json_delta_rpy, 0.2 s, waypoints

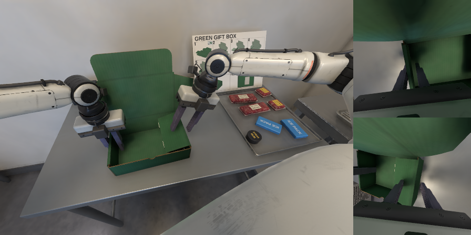R 426 -203 82, 7 35 -93, -20 -91 -36, 58. L 483 40 37, 0 0 -100, -21 -98 0, 24. Base. Head -27 47. Camera 141 -37 492, 61 -31 -73, -46 -89 0

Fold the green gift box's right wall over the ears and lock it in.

{"right": {"position": {"x": 3.1, "y": 3.3, "z": -21.1}, "rotation": {"roll": -10.0, "pitch": 2.0, "yaw": -0.5}}, "left": {"position": {"x": 1.9, "y": -1.3, "z": 36.1}, "rotation": {"roll": 0.3, "pitch": -0.1, "yaw": 0.0}}, "base": {"forward": -0.1, "left": 0.0, "turn_left": 0.0}, "head": {"pan": -0.2, "tilt": -0.2}}
